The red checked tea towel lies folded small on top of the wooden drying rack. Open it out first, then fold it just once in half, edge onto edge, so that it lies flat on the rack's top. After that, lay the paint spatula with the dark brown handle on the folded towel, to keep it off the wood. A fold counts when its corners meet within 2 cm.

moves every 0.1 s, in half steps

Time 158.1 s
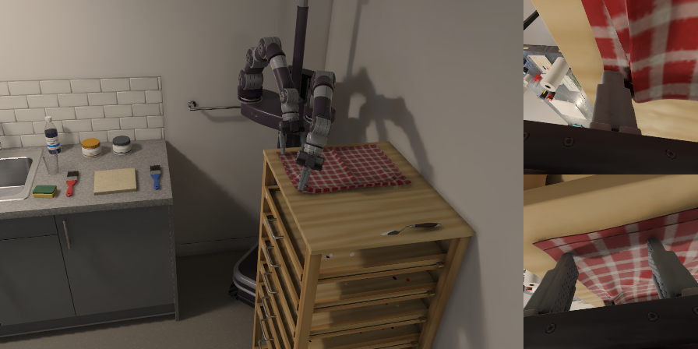C532 R547745677512585448598500522076e519663765 L549744609475587459597521486000e571676699

R499502504502500500497 L485492478496500499500
L490480483
L497464490496500501510
L505454505498498500506
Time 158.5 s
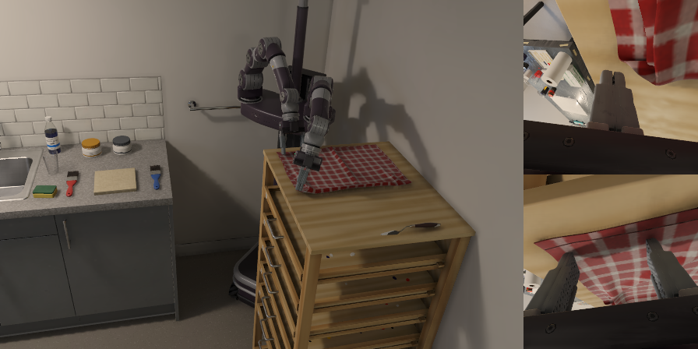C532 R547745677512585449598500522073e519663765 L547740604475586456597521486010e570679697

L516450518501498496500
L529454542503498492500
L542464564504498488520
R499500504500500498503 L548466577504496486500
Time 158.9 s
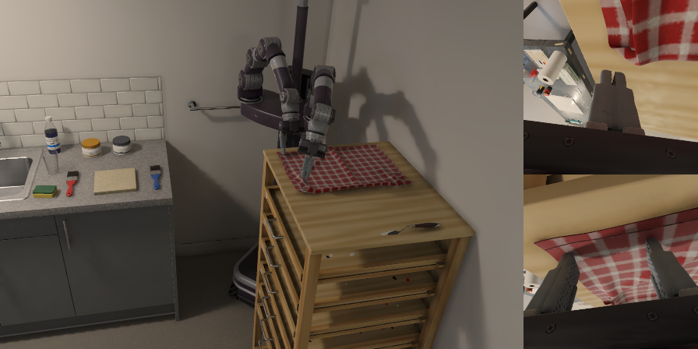C532 R547745677512585449598500522073e519663765 L552732610479588457598517488002e572668705

L550470579506496487521
R499502504500500500497 L541476570506496487500
L529482552505498491500
L516490528505498495500
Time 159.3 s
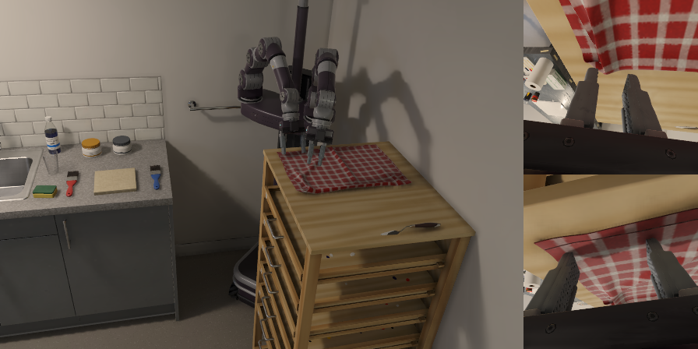C532 R547745678512585449597500522073e519663764 L561726624488590458599509490028e574657716

L507496511
hold
R500502502
R500502502500500500503
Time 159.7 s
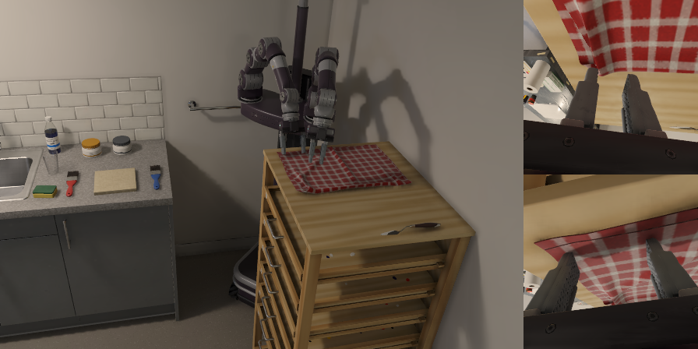C532 R547745677512585449598500522073e519663764 L563726626490591460599507491028e574656717

hold
hold
R497502504500500498497
hold
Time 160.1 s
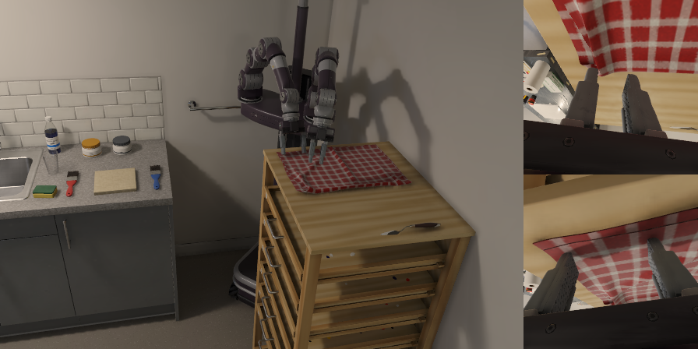C532 R547745677512585449598500522076e519663764 L563726626490591460599507491028e574656717

hold
hold
L491508505500492498505
R499502504 L481522504501480496513
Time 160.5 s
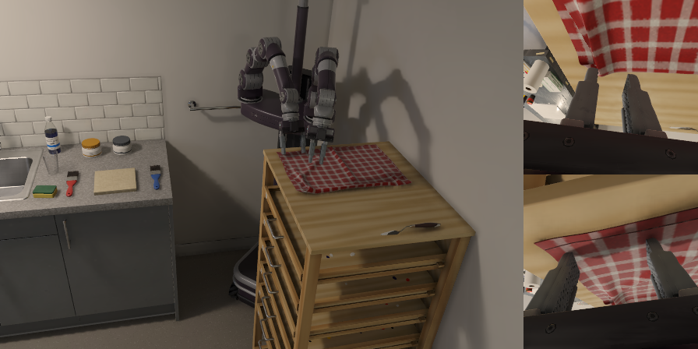C532 R547745677512585449598500522073e519663764 L562726627491591460600507494028e574656716

L475534503501472494500
R499502504500500500503 L473538503499468492506
L475538505499472492500
L479536505499478494500
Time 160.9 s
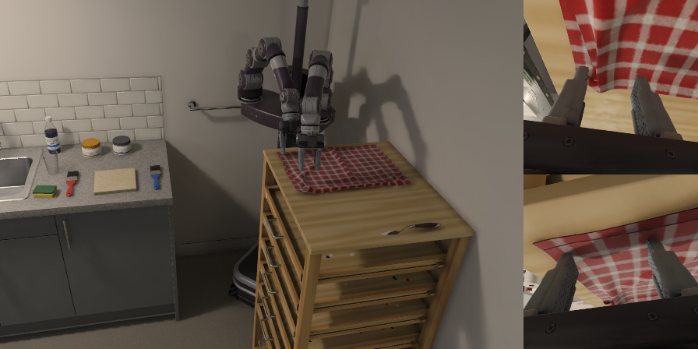C532 R547745677512585448597500522076e519663764 L558734626503592460599502513047e568660714

R499502504500500498497 L487532504498486498500
L494530503500492500500
L497530504
L500526502
